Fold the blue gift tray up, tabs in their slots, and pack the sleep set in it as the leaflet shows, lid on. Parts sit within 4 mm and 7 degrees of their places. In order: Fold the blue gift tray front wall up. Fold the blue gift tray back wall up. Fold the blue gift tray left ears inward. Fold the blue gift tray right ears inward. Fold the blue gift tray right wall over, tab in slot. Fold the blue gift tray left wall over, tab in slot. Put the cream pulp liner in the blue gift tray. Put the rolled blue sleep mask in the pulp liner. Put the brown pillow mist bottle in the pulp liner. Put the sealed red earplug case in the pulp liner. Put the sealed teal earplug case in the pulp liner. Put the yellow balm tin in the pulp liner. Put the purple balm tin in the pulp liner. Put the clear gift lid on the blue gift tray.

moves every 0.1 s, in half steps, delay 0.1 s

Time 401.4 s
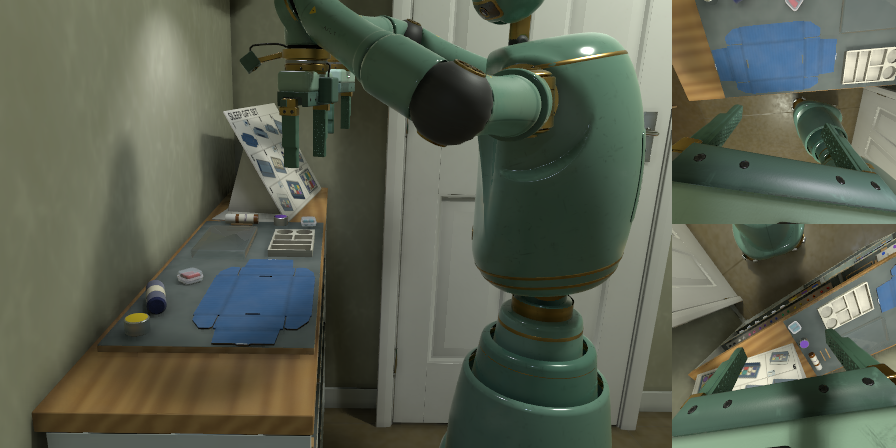C515 R503526560500600498470498405110e549473615 L497527458494600502525500597110e538504406

hold
R507504507
R517512518
R530522528 L502498501
R538528533
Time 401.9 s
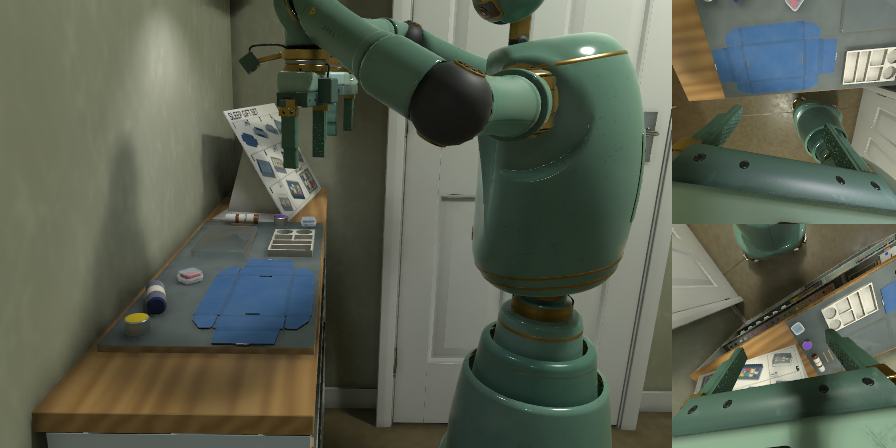C515 R506528562500600498469498405110e550474618 L497527458494600502525500597110e538504406

R542530538
R544532542
R548534544
R552536545
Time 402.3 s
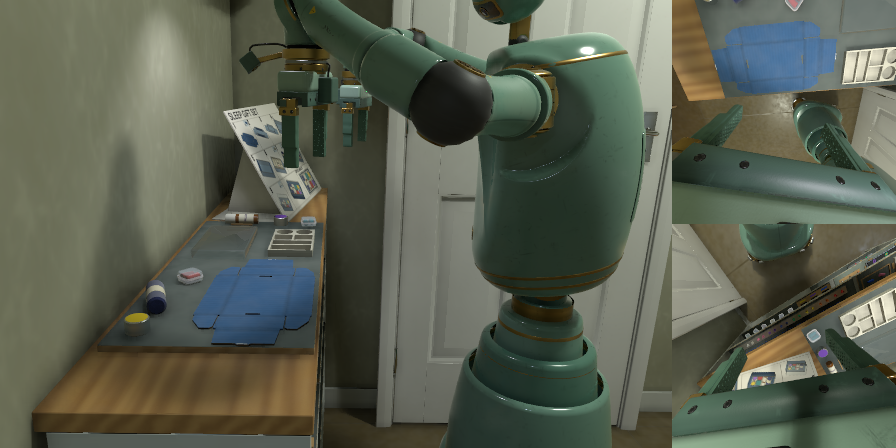C515 R515535571499600498469498405110e555477629 L497527458494600502525500597110e538504406

R553534540
R547530534
R538526529
R531524526
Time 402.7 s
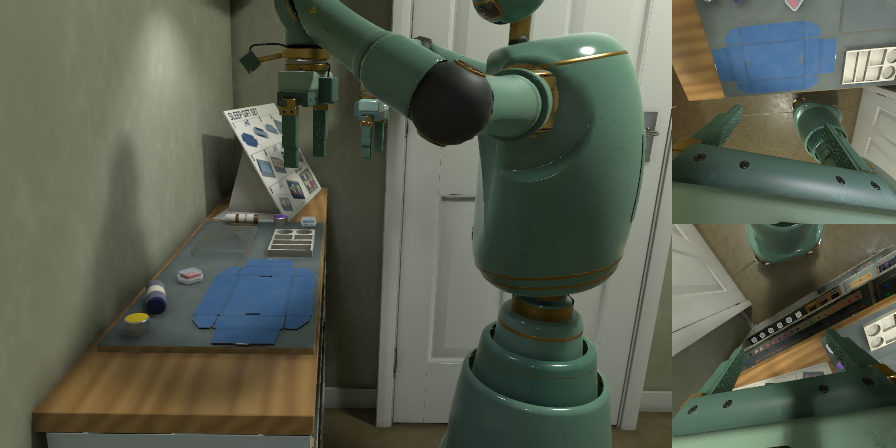C515 R526543580499600498470498405110e562482640 L497527458494600502525500597110e538504406

R519516519
R509506508
hold
hold
